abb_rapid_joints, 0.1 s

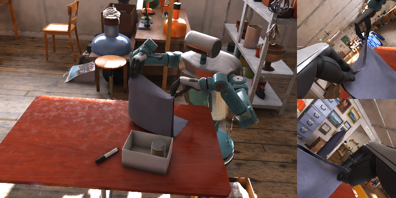R joints 119 26 -53 97 45 -76 43, 717 -67 1034, 54 20 -82, 77 28 58, 1, tips 16 33 125, 23 50 125, 5 49 126. L joints 105 44 -33 93 95 -69 -9, 666 178 1019, 35 -46 -82, -49 65 -58, 0, tips 14 -36 126, 20 -51 126, 4 -52 126. Torso joints 33. Camera 1559 921 1684, -59 -61 -52, -74 67 5
T_ROB_R: MoveAbsJ [119.2,26.2,-53.3,97.4,45.3,-75.9,42.7], vmax, fine, tool0;
T_ROB_R: g_MoveTo 0.8;
T_ROB_R: Set_thumb [15.7,33.3,125.5];
T_ROB_R: Set_index [23.4,49.5,125.4];
T_ROB_R: Set_middle [4.9,48.6,126.0];
T_ROB_L: MoveAbsJ [105.1,44.5,-32.5,92.5,94.8,-68.6,-9.1], vmax, fine, tool0;
T_ROB_L: g_MoveTo 0.1;
T_ROB_L: Set_thumb [14.4,-36.5,126.1];
T_ROB_L: Set_index [19.8,-51.1,125.8];
T_ROB_L: Set_middle [4.5,-52.1,126.0];
Set_torso [33.5];

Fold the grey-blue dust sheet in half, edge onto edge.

T_ROB_R: MoveAbsJ [117.3,23.6,-55.4,92.0,43.6,-74.3,41.7], vmax, fine, tool0;
T_ROB_R: g_MoveTo 0.0;
T_ROB_R: Set_thumb [16.4,51.4,119.5];
T_ROB_R: Set_index [20.3,38.6,120.8];
T_ROB_R: Set_middle [4.6,42.4,122.9];
T_ROB_L: MoveAbsJ [102.9,43.2,-34.0,89.0,93.0,-67.7,-13.3], vmax, fine, tool0;
T_ROB_L: g_MoveTo 0.0;
T_ROB_L: Set_thumb [17.0,-58.0,119.0];
T_ROB_L: Set_index [20.0,-39.8,121.5];
T_ROB_L: Set_middle [4.7,-46.5,123.2];
